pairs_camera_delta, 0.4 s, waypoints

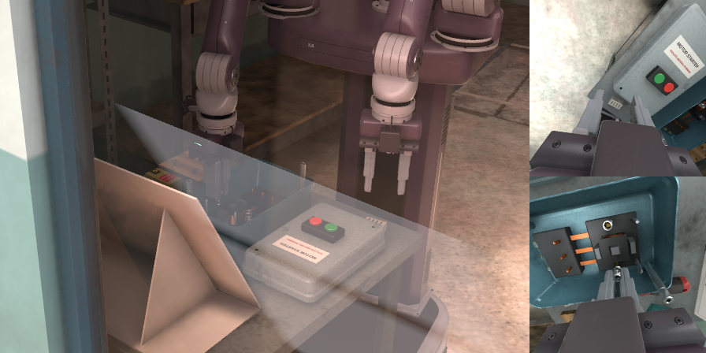R -86 23 1592, -2 89 46, -62 35 -70, 12. L 199 11 1462, -2 88 47, -99 -9 11, 43. Base. Camera 827, 2 -89 -46

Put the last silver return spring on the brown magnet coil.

R: position x=+1 y=+10 z=+6 grip=-12 | L: position x=+0 y=+0 z=+0 | base forward=+0 left=+0 turn_left=+0.0
